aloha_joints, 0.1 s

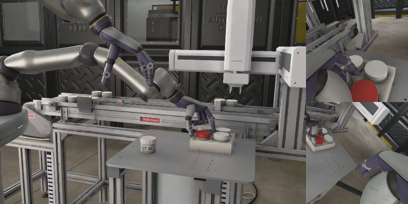R joints -15 25 104 -50 25 41, 589 -169 280, 0 0 -100, 99 16 0, 106, tips 16 -12 136, 28 115 137, 5 116 138, -18 116 134. L joints -7 76 53 -77 24 106, 828 119 63, 25 -33 -91, -83 -55 -3, 48, tips 17 -3 137, 27 -98 139, 5 -36 99, -11 -31 88. Camera 723 -1013 378, -7 98 -18, 100 7 1
[-0.118, 1.326, 0.921, -1.348, 0.412, 1.853, 0.45, 0.017, -0.003, 0.137, 0.027, -0.098, 0.139, 0.005, -0.036, 0.099, -0.011, -0.031, 0.088, -0.269, 0.435, 1.822, -0.880, 0.445, 0.713, 1.00, 0.016, -0.012, 0.136, 0.028, 0.115, 0.137, 0.005, 0.116, 0.138, -0.018, 0.116, 0.134]

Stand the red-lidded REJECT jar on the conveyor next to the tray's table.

[-0.112, 1.337, 0.921, -1.376, 0.403, 1.880, 0.45, 0.017, -0.004, 0.137, 0.027, -0.098, 0.138, 0.005, -0.036, 0.099, -0.011, -0.030, 0.088, -0.269, 0.435, 1.822, -0.880, 0.445, 0.713, 1.00, 0.016, -0.012, 0.136, 0.028, 0.115, 0.137, 0.006, 0.116, 0.138, -0.018, 0.116, 0.134]
